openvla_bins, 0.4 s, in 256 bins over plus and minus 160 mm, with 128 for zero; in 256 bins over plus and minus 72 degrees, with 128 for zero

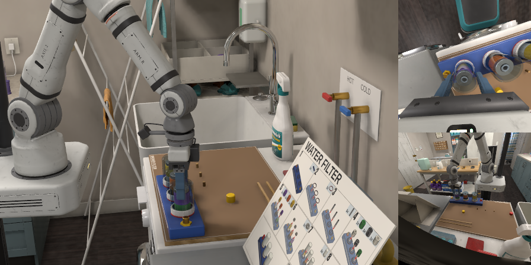R -41 138 1440, 3 94 33, 7 -33 94, 56. Base. Camera 708, -3 -94 -33

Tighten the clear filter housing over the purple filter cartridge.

129 128 128 128 128 128 156 128 128 128
